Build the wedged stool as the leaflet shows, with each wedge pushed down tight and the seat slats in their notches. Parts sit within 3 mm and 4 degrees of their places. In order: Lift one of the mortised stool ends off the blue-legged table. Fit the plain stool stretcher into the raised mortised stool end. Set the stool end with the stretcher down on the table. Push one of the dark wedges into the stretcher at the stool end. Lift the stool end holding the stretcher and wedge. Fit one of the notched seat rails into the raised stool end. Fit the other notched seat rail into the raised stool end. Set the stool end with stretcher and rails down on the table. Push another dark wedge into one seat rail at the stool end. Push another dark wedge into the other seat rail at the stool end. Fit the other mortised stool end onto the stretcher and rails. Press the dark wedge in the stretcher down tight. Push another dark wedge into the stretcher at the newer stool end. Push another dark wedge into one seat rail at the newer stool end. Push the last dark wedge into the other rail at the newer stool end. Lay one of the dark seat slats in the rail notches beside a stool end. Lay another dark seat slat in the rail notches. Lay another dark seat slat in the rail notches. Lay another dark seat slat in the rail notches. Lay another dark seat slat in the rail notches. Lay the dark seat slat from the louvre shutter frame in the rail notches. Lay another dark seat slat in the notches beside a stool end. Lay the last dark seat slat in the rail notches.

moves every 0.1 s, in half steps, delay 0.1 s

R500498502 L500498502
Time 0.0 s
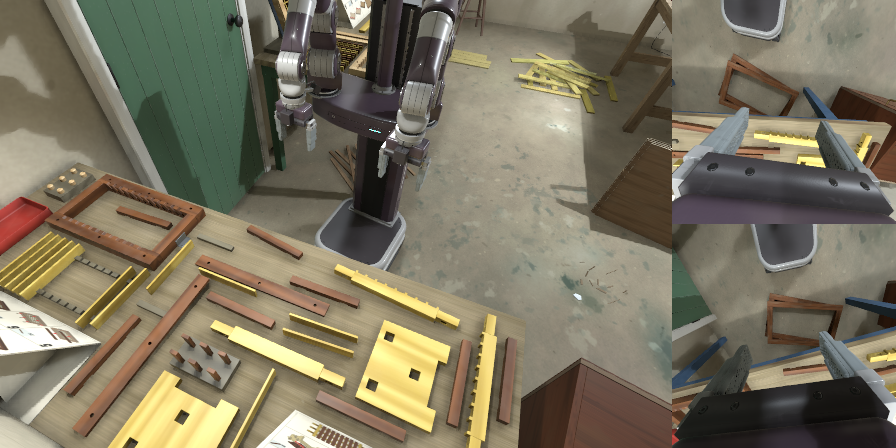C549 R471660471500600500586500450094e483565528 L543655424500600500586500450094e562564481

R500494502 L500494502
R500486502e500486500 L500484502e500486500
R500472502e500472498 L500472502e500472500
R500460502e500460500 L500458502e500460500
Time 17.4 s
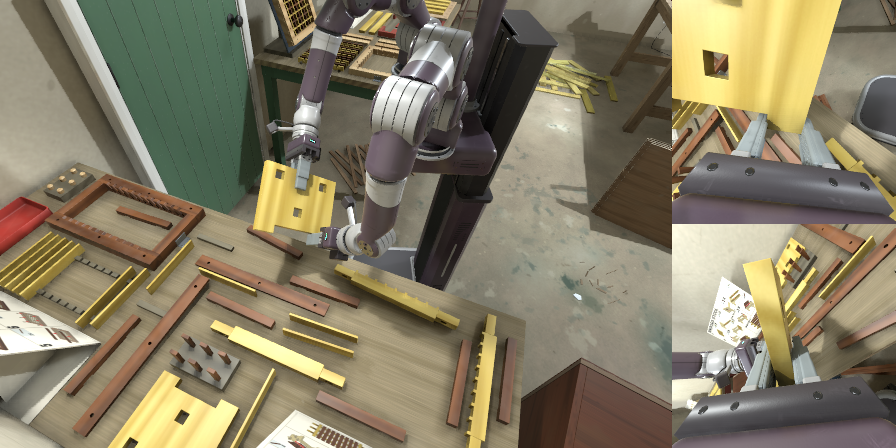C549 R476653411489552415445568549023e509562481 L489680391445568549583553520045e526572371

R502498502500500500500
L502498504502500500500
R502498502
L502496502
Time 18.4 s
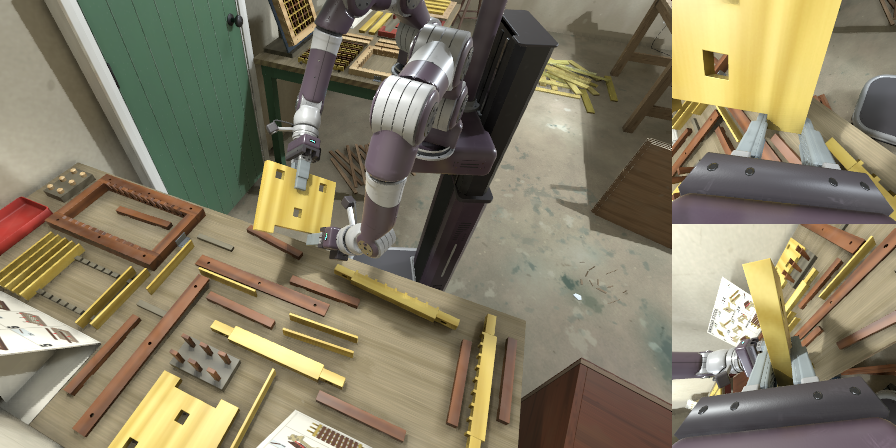C549 R476653411489551415445568549023e509562481 L489680391446568549583552520044e526572371

hold
hold
hold
hold
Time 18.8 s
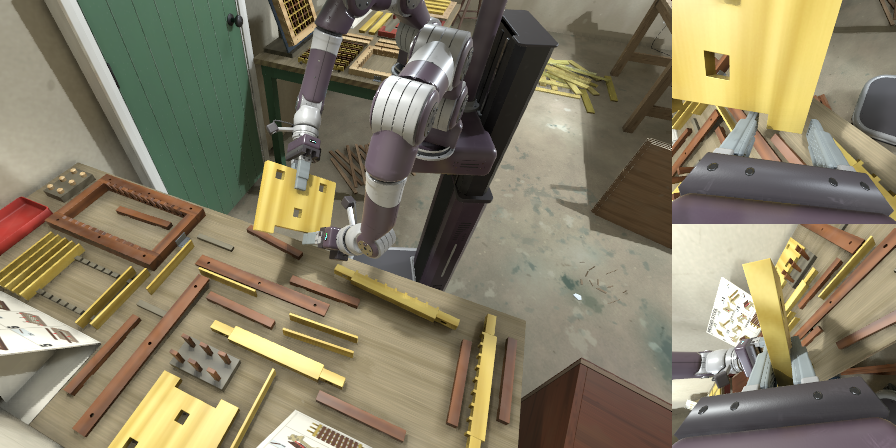C549 R476653411489552415445568549023e509562481 L489680391445568549583552520067e526572371

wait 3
L506492498
L511486493
L521476484498502500500
L526468476498504500481
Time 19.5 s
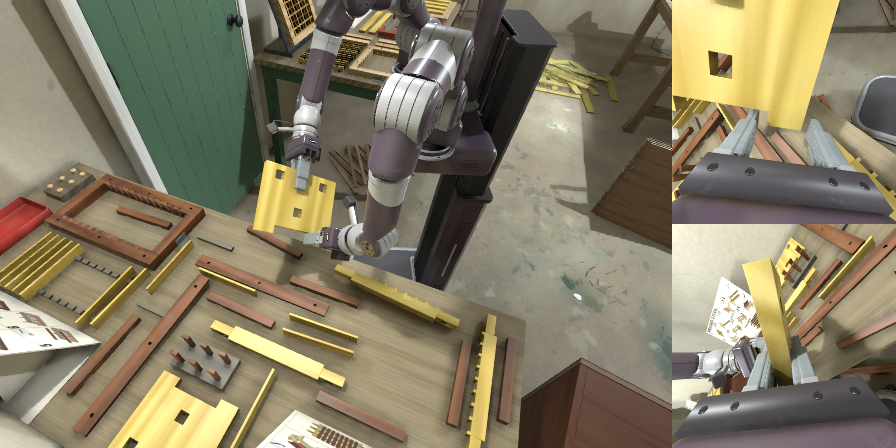C549 R476653411489552415445568549023e509562481 L491678390445568549583552520067e527571371

L520472468494512502500
L507482465489522507500
R500496504 L491496459481538510500
R501496508500498504500 L480506453475550512500
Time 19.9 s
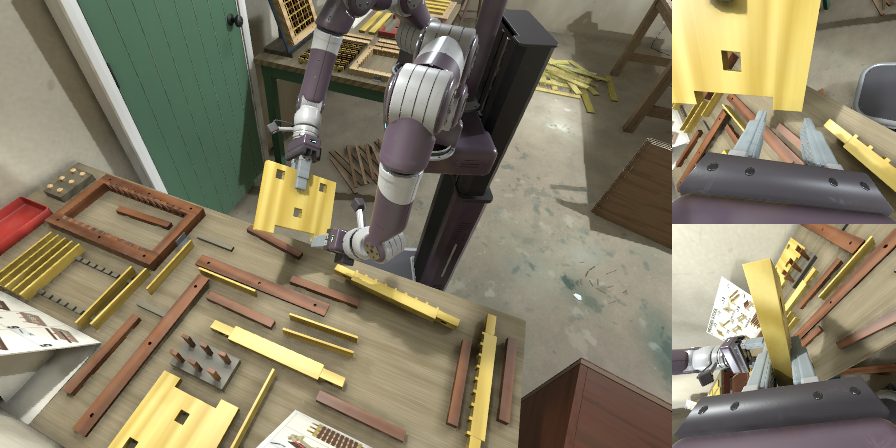C549 R476653411488552415445568549023e509562481 L493674383449569551583556507048e531567369

R504496522503494510500 L474512446471558512500
R505494538507488517500 L469512444469560513500
R507492558512482527500 L469512442467562513500
R508492574517476535500 L469512442465562513500
